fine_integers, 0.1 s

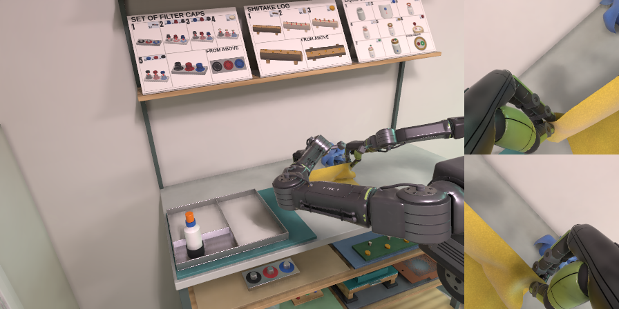R 654 -80 94, 29 0 -96, 93 22 28, 0, tips 13 31 123, 23 45 124, 6 45 125, -10 43 56, -22 42 51. L 657 133 101, 20 0 -98, -98 8 -20, 0, tips 16 -37 124, 24 -48 125, 6 -42 122, -10 -43 56, -22 -42 51. Base. Camera -330 694 699, 88 -23 -41, -28 -95 -9
65381,-7989,9410,18100,22662,2618,0,1308,3138,12320,2268,4469,12377,617,4526,12452,-1014,4318,5587,-2169,4190,5077,65741,13269,10137,-20287,21930,-2016,0,1600,-3693,12361,2386,-4770,12490,563,-4178,12243,-1016,-4259,5572,-2180,-4161,5098,0,0,0

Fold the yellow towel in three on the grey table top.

64718,-7894,8744,18179,22551,2684,0,1843,6146,11112,1783,3110,11654,386,3142,11584,-1028,4347,5567,-2128,4189,5076,65103,13357,9315,-20209,21816,-2155,0,1886,-6910,10743,1775,-3099,11666,358,-3133,11472,-1016,-4255,5583,-2131,-4139,5150,-22,-10,0
